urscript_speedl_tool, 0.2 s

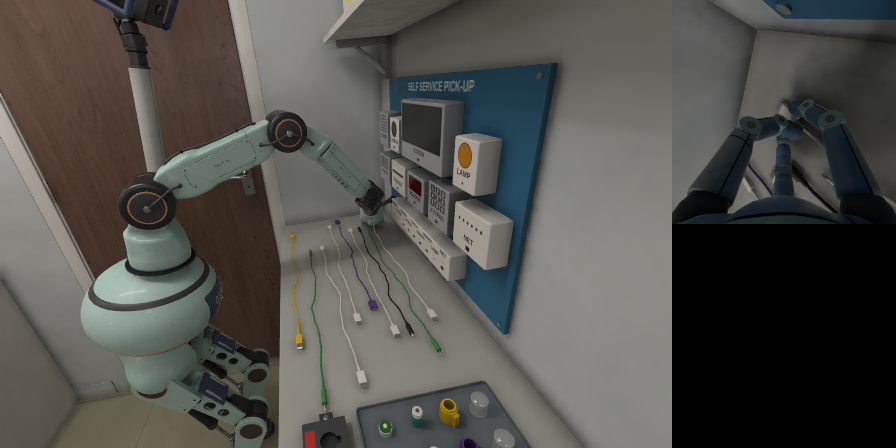R 100 518 1132, 9 67 74, -8 75 -66, 14, tips 0 14 126, 13 7 149, -14 7 149. Base. Camera 539, -4 42 91, 100 9 0

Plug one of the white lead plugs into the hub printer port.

speedl(in_tool([-0.010, -0.026, -0.025, 0.00, 0.00, 0.00]), a=5)
rq_move(254)
set_thumb([0.000, 0.000, 0.000])
set_index([0.000, 0.000, 0.000])
set_middle([0.000, 0.000, 0.000])
set_base([0.000, 0.000, 0.00])
